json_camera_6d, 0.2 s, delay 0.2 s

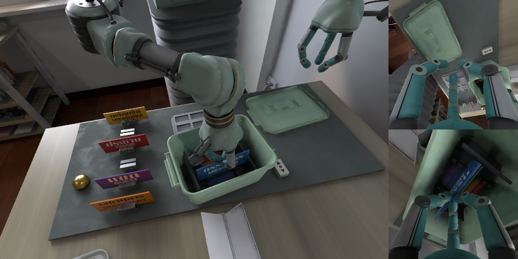R 74 76 499, 15 66 73, -38 -64 66, 2, tips 0 -11 146, 6 4 143, -7 4 145. L 315 -172 498, 7 64 76, 35 70 -62, 23, tips 0 20 146, 17 -10 146, -17 -10 146. Base. Camera 554, -7 -64 -76
{"right": {"position": [0.074, 0.076, 0.499], "rotation": [-0.910, 0.383, -0.156, -0.385, -0.644, 0.661], "gripper": 0.002, "thumb": [0.000, -0.011, 0.146], "index": [0.006, 0.004, 0.143], "middle": [-0.007, 0.004, 0.145]}, "left": {"position": [0.315, -0.172, 0.498], "rotation": [0.933, -0.312, 0.176, 0.352, 0.700, -0.622], "gripper": 0.023, "thumb": [0.000, 0.020, 0.146], "index": [0.017, -0.010, 0.146], "middle": [-0.017, -0.010, 0.146]}, "base": [0.000, 0.000, 0.000]}

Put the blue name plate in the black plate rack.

{"right": {"position": [0.074, 0.092, 0.518], "rotation": [-0.910, 0.383, -0.156, -0.385, -0.643, 0.662], "gripper": 0.000, "thumb": [0.000, 0.002, 0.139], "index": [0.001, -0.005, 0.138], "middle": [-0.004, -0.003, 0.142]}, "left": {"position": [0.315, -0.172, 0.498], "rotation": [0.933, -0.313, 0.175, 0.351, 0.700, -0.622], "gripper": 0.023, "thumb": [0.000, 0.020, 0.146], "index": [0.017, -0.010, 0.146], "middle": [-0.017, -0.010, 0.146]}, "base": [0.000, 0.000, 0.000]}
